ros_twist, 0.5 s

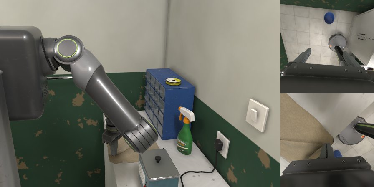R 201 -388 944, 4 -1 -100, -74 67 -4, 1. L 311 320 1370, 0 0 -100, 0 -100 0, 110. Camera -749 -281 1576, 92 -22 -34, -22 -98 3

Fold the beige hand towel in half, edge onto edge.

right_twist: {linear: {x: -0.015, y: 0.002, z: -0.033}, angular: {x: 0.02, y: 0.07, z: -0.10}}
right_gripper: {position: 0.000}
left_twist: {linear: {x: 0.001, y: 0.000, z: 0.000}, angular: {x: 0.00, y: 0.00, z: 0.00}}
left_gripper: {position: 0.110}
